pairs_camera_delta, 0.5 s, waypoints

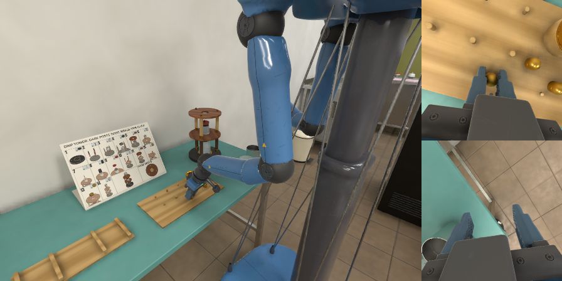R 357 -59 1354, -10 78 62, 93 -14 33, 65. L -94 249 988, -35 72 60, 58 -33 74, 20. Base. Camera 662, 1 -91 -41

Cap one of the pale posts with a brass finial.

R: position x=+0 y=+0 z=+0 | L: position x=-9 y=-171 z=+67 rotation rx=-0.4 ry=+10.8 rz=+4.5 grip=-20
